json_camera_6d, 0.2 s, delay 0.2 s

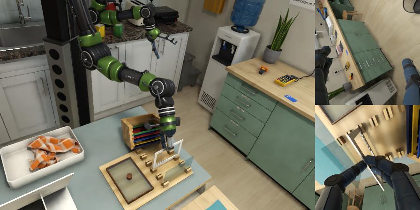R 38 162 875, 1 82 57, -24 -55 80, 0, tips 0 -9 146, 12 3 144, -12 13 147. L 50 -334 1339, 67 71 21, -66 45 60, 126, tips 0 75 145, 12 -74 147, -12 -74 147. Base. Camera 779, 12 -79 -60
{"right": {"position": [0.038, 0.162, 0.875], "rotation": [-0.969, 0.149, -0.195, -0.245, -0.546, 0.801], "gripper": 0.000, "thumb": [0.000, -0.009, 0.146], "index": [0.012, 0.003, 0.144], "middle": [-0.012, 0.013, 0.147]}, "left": {"position": [0.050, -0.334, 1.339], "rotation": [-0.333, 0.542, -0.772, -0.664, 0.446, 0.600], "gripper": 0.126, "thumb": [0.000, 0.075, 0.145], "index": [0.012, -0.074, 0.147], "middle": [-0.012, -0.074, 0.147]}, "base": [0.000, 0.000, 0.000]}

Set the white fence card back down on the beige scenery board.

{"right": {"position": [0.038, 0.164, 0.876], "rotation": [-0.969, 0.148, -0.196, -0.245, -0.548, 0.800], "gripper": 0.000, "thumb": [0.000, -0.002, 0.141], "index": [0.012, 0.006, 0.145], "middle": [-0.012, 0.004, 0.145]}, "left": {"position": [0.050, -0.334, 1.339], "rotation": [-0.333, 0.542, -0.772, -0.665, 0.446, 0.600], "gripper": 0.126, "thumb": [0.000, 0.075, 0.145], "index": [0.012, -0.074, 0.147], "middle": [-0.012, -0.074, 0.147]}, "base": [0.000, 0.000, 0.000]}
